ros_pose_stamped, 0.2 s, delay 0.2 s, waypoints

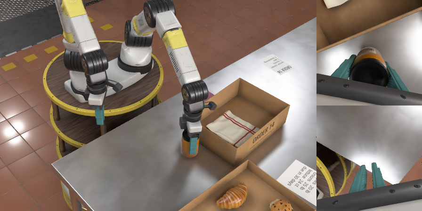R 420 -300 162, 0 1 -100, 71 -71 0, 14. L 653 -53 50, -1 0 -100, 86 -51 -1, 66. Camera 1465 -942 1281, -57 50 -65, 65 76 1
right_pose: {position: {x: 0.4201, y: -0.3003, z: 0.1624}, orientation: {x: -0.924, y: -0.382, z: -0.001, w: 0.002}}
right_gripper: {position: 0.0144}
left_pose: {position: {x: 0.6535, y: -0.0529, z: 0.0500}, orientation: {x: -0.870, y: -0.494, z: 0.002, w: 0.002}}
left_gripper: {position: 0.0662}

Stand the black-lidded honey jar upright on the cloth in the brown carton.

right_pose: {position: {x: 0.4198, y: -0.2996, z: 0.1628}, orientation: {x: -0.924, y: -0.382, z: -0.001, w: 0.002}}
left_pose: {position: {x: 0.6539, y: -0.0530, z: 0.0947}, orientation: {x: -0.870, y: -0.493, z: 0.003, w: 0.000}}
left_gripper: {position: 0.0562}
